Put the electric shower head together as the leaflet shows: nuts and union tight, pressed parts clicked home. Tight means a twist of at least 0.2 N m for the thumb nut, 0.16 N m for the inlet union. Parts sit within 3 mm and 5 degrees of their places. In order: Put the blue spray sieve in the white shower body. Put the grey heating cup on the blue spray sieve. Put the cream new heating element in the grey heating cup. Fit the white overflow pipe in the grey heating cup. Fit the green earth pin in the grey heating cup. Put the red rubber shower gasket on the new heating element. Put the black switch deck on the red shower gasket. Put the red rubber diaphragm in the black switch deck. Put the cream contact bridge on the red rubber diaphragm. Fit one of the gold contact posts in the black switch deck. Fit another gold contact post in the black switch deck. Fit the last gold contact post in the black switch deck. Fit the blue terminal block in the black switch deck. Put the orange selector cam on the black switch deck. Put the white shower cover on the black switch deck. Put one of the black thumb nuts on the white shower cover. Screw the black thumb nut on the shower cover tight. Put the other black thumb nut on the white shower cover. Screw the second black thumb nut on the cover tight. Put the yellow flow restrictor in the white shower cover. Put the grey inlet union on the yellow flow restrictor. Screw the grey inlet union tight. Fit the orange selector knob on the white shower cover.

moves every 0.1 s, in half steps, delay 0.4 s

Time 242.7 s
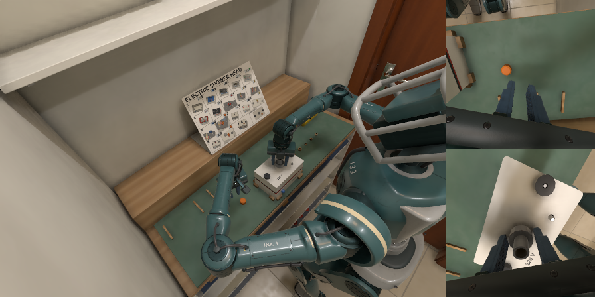C548 R537703405500600500599500488044e600649448 L485703370500600501408500461020e478648295

R498500500500386500500
R500500500500388500500
R500500500500388500500
R500500500500386502500
R500500500500386502500
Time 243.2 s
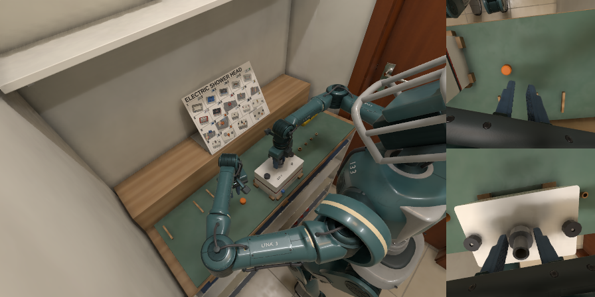C548 R536703405500600500562500578044e600649448 L485703370500600501408500461020e478648295

R500500500500386500500e498490500
R500500498500388498500
R500500498500388500500
R500500498500388500500
R500500500500386500500
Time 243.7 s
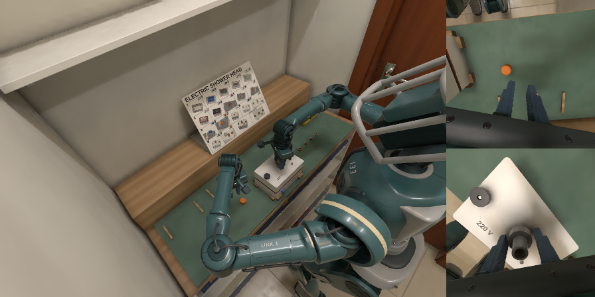C548 R536703405499600501466499594044e600649448 L485703370500600501408500461020e478648295

R500500500500386500500
R502500500500388500500
R502500500500388500500
R502500500500386500500
R500500500500386500500
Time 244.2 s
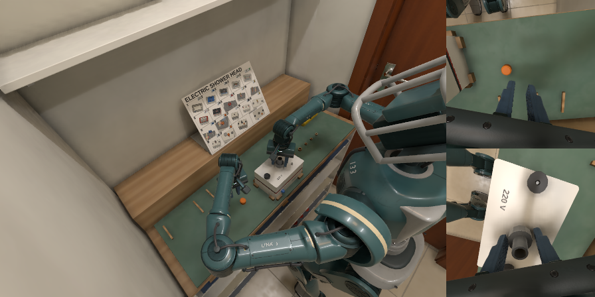C548 R536703405499600501402499521044e600648448 L485703370500600501408500461020e478648295

R500500502500394500500
R500500502500432500500
hold
R500500500500496500500
hold
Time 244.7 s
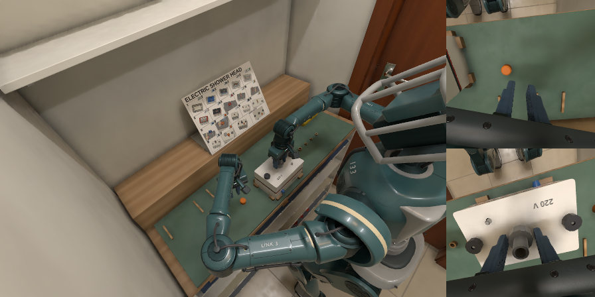C548 R537703405499600500430500428044e600648448 L485703370500600501408500461020e478648295

hold
R500500500500500500492
hold
hold
R500500500500500498492
hold
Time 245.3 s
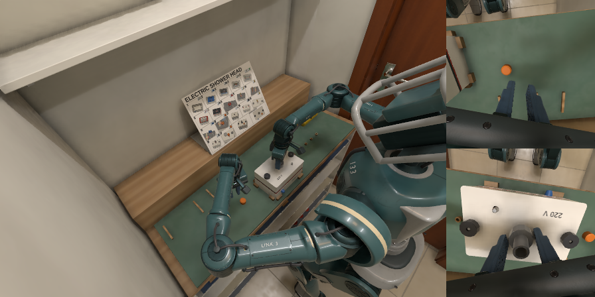C548 R537703405499600500455500411044e600648448 L485703370500600501408500461020e478648295

hold
R500500500502508500500
R500500500502546500500
R500500500500586500500
R500500500500608500500
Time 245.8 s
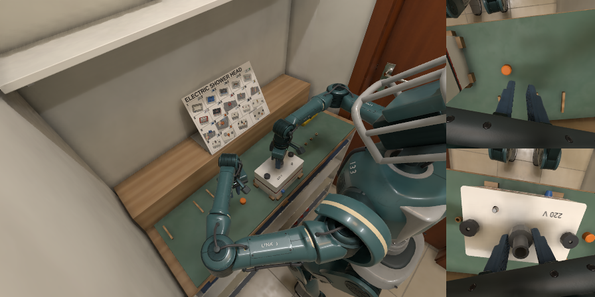C548 R537703405500600500455500411037e600648448 L485703370500600501408500461020e478648295

R500500500500612500500
R500500500500614500500
R500500500500614500500
R500500500500614500500
R500500500500614498500e498492500
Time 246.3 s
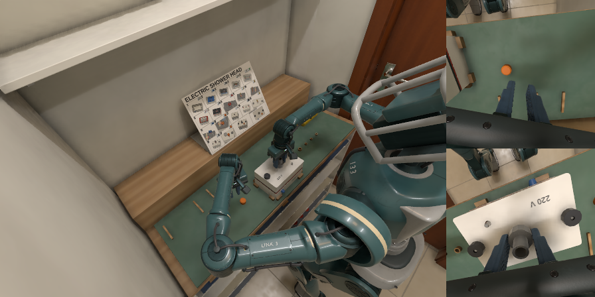C548 R537703405499600500412500452037e600648448 L485703370500600501408500461020e478648295

R500500500500614498500
R500500500500612500500
R500500500500612500500
R500500500500614500500
R500500500500614500500
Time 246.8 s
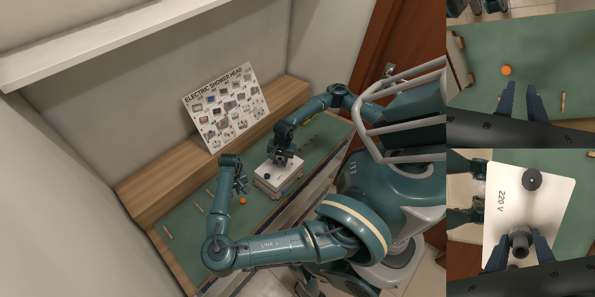C548 R537703405499600500413499550037e600648448 L485703370500600501408500461020e478648295

R500500500500614500500
R500500500500612500500
R500500500500614500500
R500500500500614500500
R500500500500612500500
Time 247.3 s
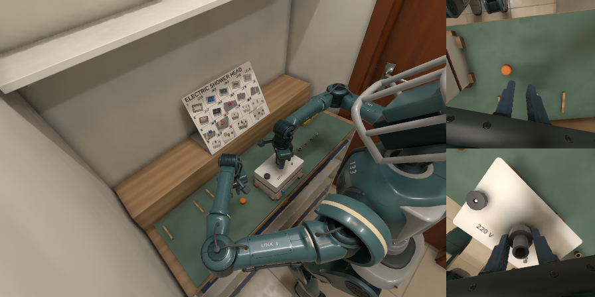C548 R537703405500600501496499600037e600648448 L485703370500600501408500461020e478648295

R500500500500600500500
R500500500500586500500
R500500500500580500500
R500500500500574500500
R500500500500548500500
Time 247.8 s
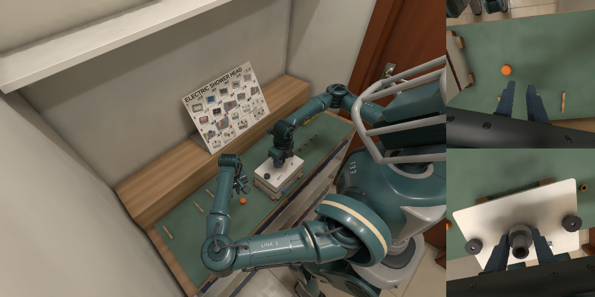C548 R537703405500600501582500557037e600649448 L485703370500600501408500461020e478648295

R500500500500520500500
hold
R500500500500502500500
R500500500500502500514 L500500500500500500516
R500500500500502500508
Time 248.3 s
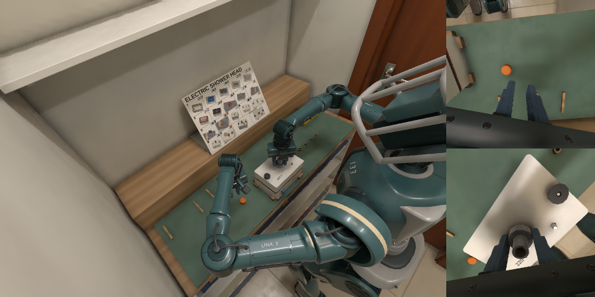C548 R537703405500600500600500505037e600649448 L485703370500600501408500461020e478648295

hold
hold
hold
hold
R500494500 L502502502
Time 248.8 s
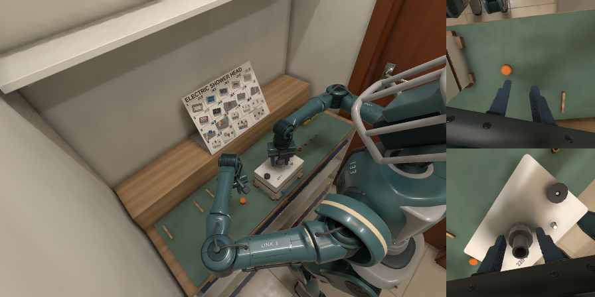C548 R537703405500600500600500503051e600649448 L485703370500600501408500461036e478648295

R500470500 L510520509
R500440502 L519542519
R502412502 L531578528
R508402506 L535600530
R523418519 L527594521
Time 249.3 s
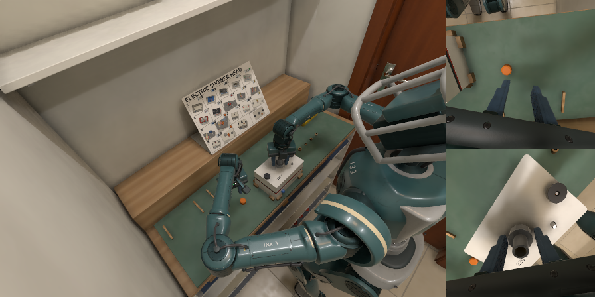C548 R537702405500600500600500503045e600649448 L485703370500600501408500461036e478648295

R542448538 L515568513
R565486559 L506534506
R582514574 L502512502
R594530583
R596536587
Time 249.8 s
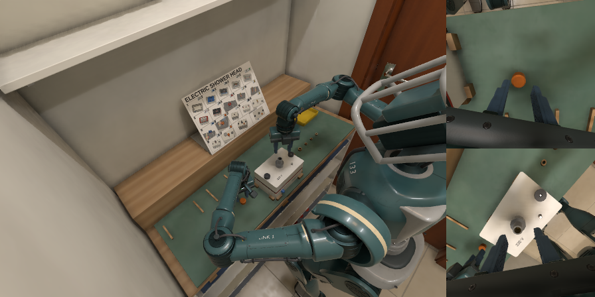C548 R540681408500600500600500503045e602639448 L492723376500600500408500461036e478656303

R598538589
R598538587
R596536587
R596538587
R588540581e605510481
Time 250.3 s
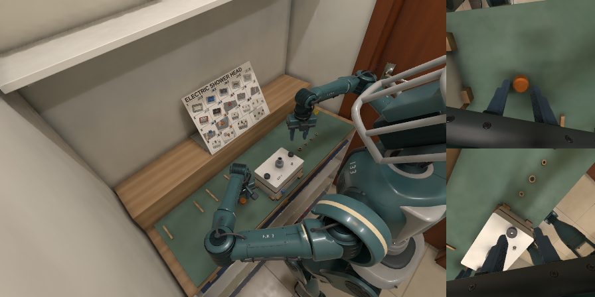C548 R562686429500600501600500503045e628642458 L492726377500600501408500461036e479658304

R575542568
R546538542
R519534519
R504522504
hold
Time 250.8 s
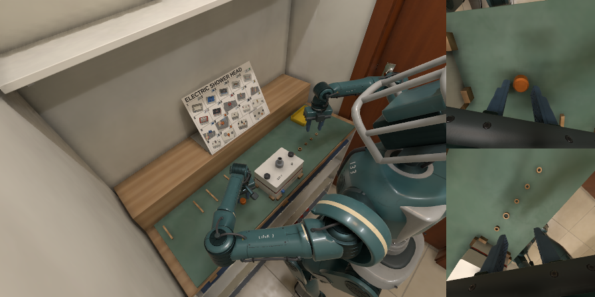C548 R586696451500600501600500503045e660648457 L492726377500600501408500461036e479658304

R500500500
hold
hold
hold
L500514500
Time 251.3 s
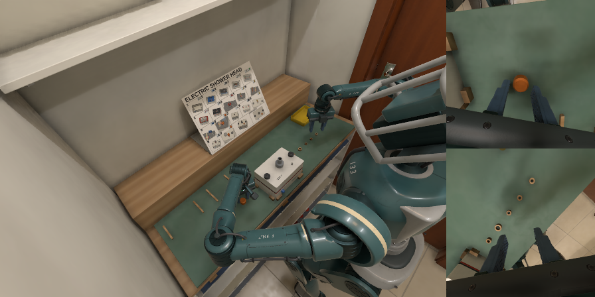C548 R591702455500600501600500503045e667650455 L492726377500600501408500461036e478658304

L500528500
L500530500
L500520500
L500510500
hold
hold
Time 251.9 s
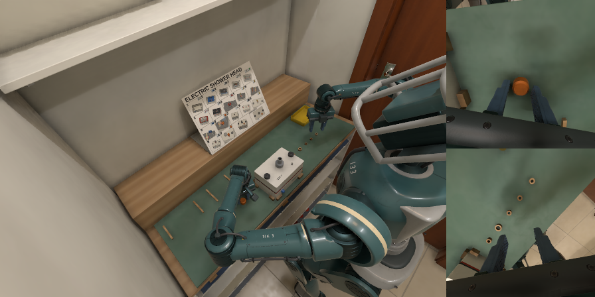C548 R591702455500600501600499503045e666650455 L492730377500600500408500461036e479659304

hold
L500500500500500500464
hold
hold
hold
L500484500
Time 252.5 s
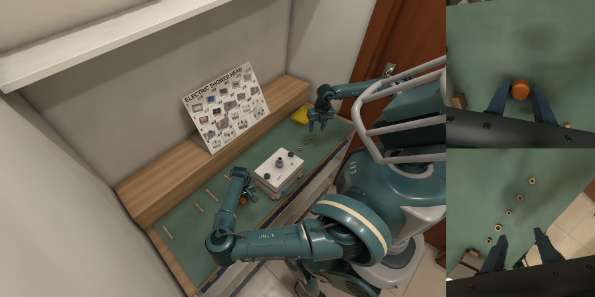C548 R591702455500600501600500503045e666650455 L492732377500600501408500461035e479660305

L500458500e496474496
L500428502
L500404500
L500392500
L502388500
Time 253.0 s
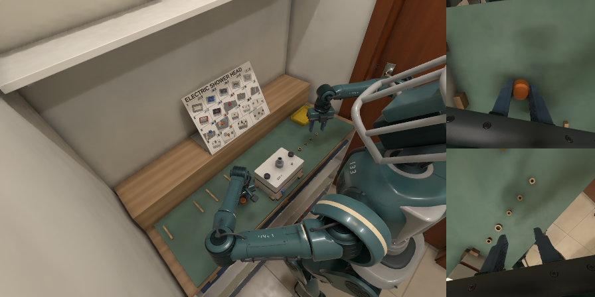C548 R590702455501600501600499503045e666650455 L492730377500600501408500461027e479660304

L514398507498504500500
L529410516498510500500
L553432529500518500500
L578452540500526500500
L598470549500534500500e510476583
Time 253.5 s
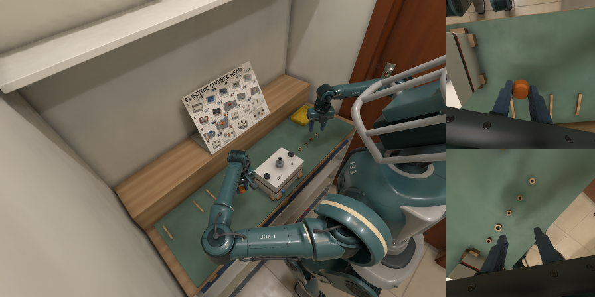C548 R591702455501600501600499503045e666650455 L493704377500600501408500461027e478650303

L609478556500540498500
L615482560500542498500
L615484560500540500500
L615484558500540500500
L613486558502538498500
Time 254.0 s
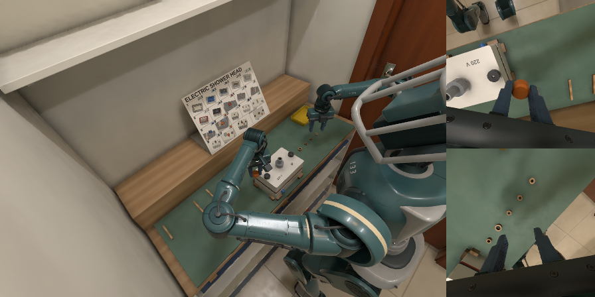C548 R590702455501600501600499503045e666650455 L511690386500600501402500483027e479643316

L603496551502536498500
L584514542502530500500
L559538529500520500500
L531562518500512500500
L514568509
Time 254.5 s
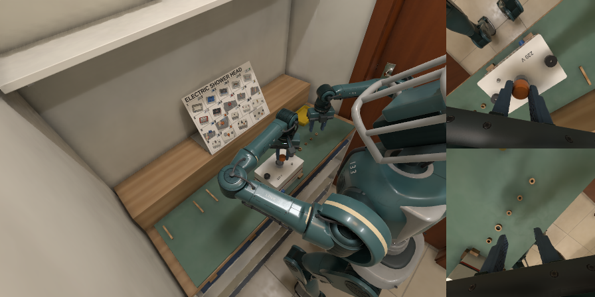C548 R591702455501600501600499503045e666650455 L541686401500600500402500518027e489640344

L504560502
L502538500
hold
hold
L498500500
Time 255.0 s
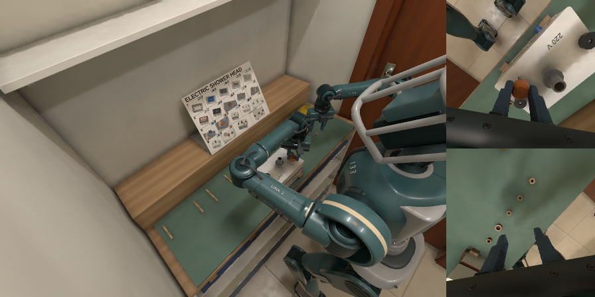C548 R590702455501600501600499503045e666650455 L552698407500600500405500532027e497645356

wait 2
L500502500
L500506500
L500512500
L500518500
L500520500
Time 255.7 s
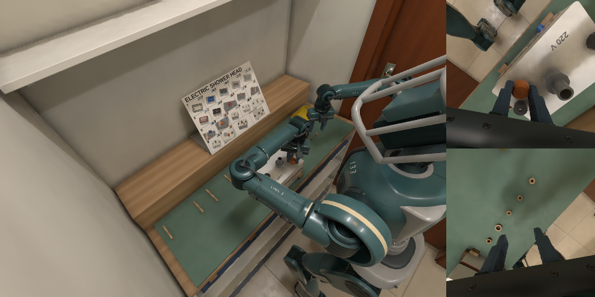C548 R591702455500600501600499503045e666650455 L552701407500600500405500532027e497647356

L500518500
L500514500
L500512500
hold
hold
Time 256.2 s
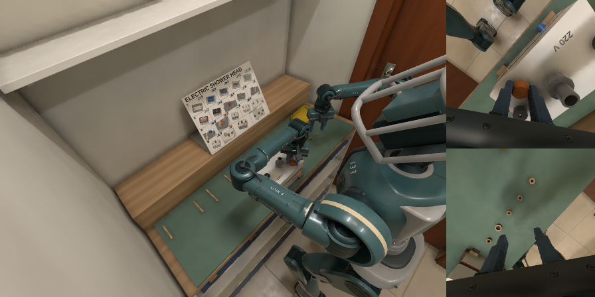C548 R591702455500600501600499503045e666650455 L552705407500600500405500531027e497649356

L500502500
L500496500
L500494500
hold
hold
hold
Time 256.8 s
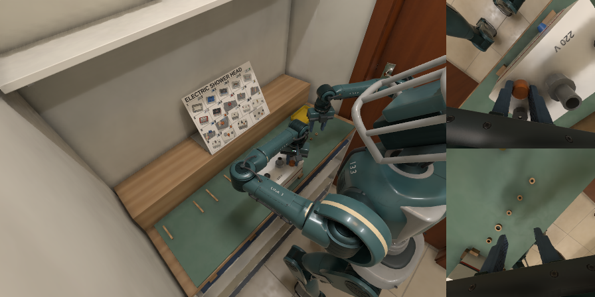C548 R591702455500600501600499503045e666650455 L552706407500600500405500532027e497650356

L500494500500500500514
L500494500500500500509
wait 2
L500486500
L500456500
L496428496
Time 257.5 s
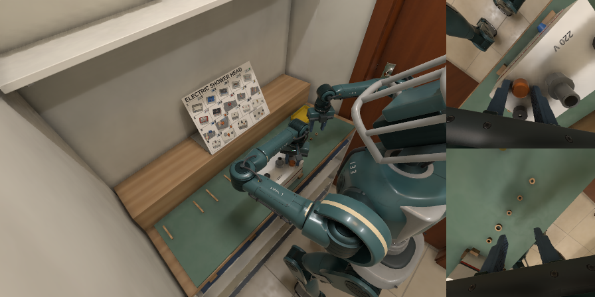C548 R591702455500600501600500503045e666650455 L552705407500600501405500532036e497649356

L491412489500498500500e495446490
L473420477500492500500
L452442459500486500500
L429470438500480500500
L410492421498476500500
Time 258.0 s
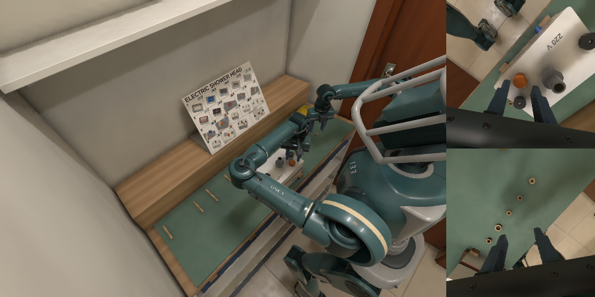C548 R591702455500600501600499503045e666650455 L551695406500600500405500531036e497645355

L400504413498472500500
L397510409498472500500
L397512409500472500500
L397512409498472500500
L402514415498474500500e491510369
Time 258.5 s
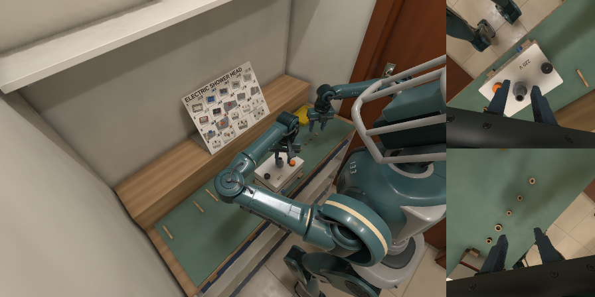C548 R591702455500600501600500503045e666650455 L535684392500600501401500516036e487639340

L410518423498476500500
L433524442500482500500
L464530468500490502500
L489526489
L498514500
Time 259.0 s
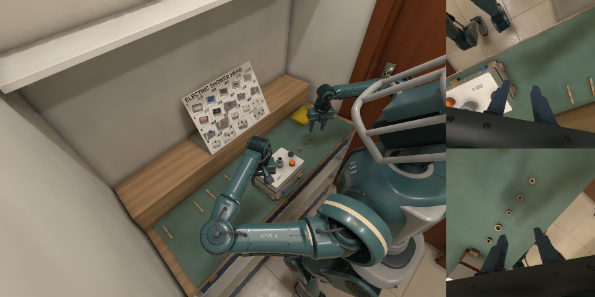C548 R591702455500600501600500503045e666650455 L509687369500600501400501491036e478643304

L500504500
hold
hold
hold
hold
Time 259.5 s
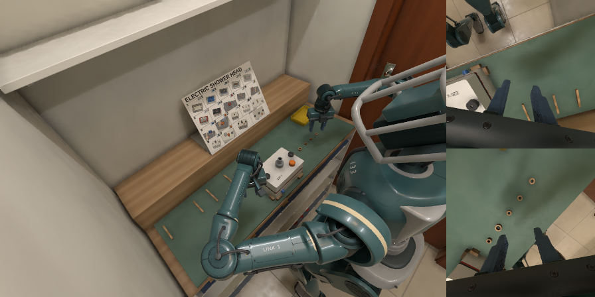C548 R591702455500600501600500503045e666650455 L502693363500600501401500485036e479646292

hold
hold
hold
hold
hold
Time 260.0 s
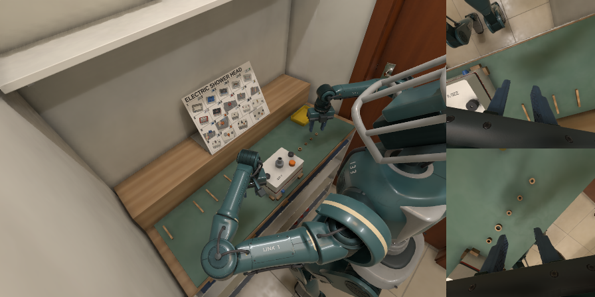C548 R591702455500600501600499503045e666650455 L502693363500600501401500485036e479646292

hold
hold
hold
hold
hold
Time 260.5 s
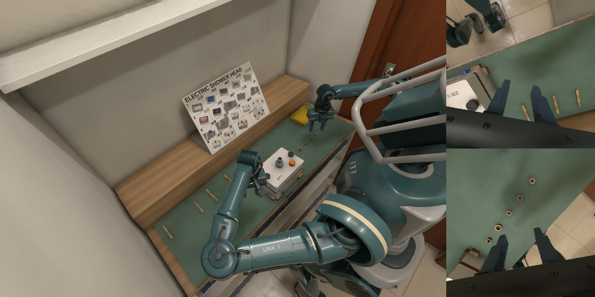C548 R591702455500600501600499503045e666650455 L502693363500600501401500485036e479646292

done
